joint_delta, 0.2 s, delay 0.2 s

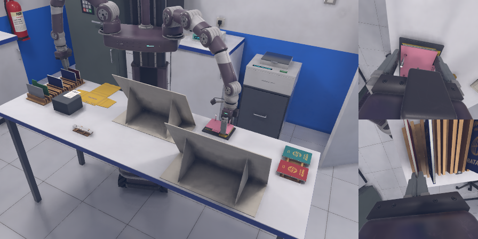R joints 99 48 35 86 4 16 8, 8 -529 89, 3 8 -100, 93 -36 0, 5. L joints 43 83 11 50 1 36 24, 431 531 37, 1 0 -100, 93 -37 1, 94. Torso joints 859. Base. Camera 1700 409 915, -82 -8 -56, -12 99 3

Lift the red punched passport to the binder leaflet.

R501469498522500510500495 L500474506520500500500500 B500500500
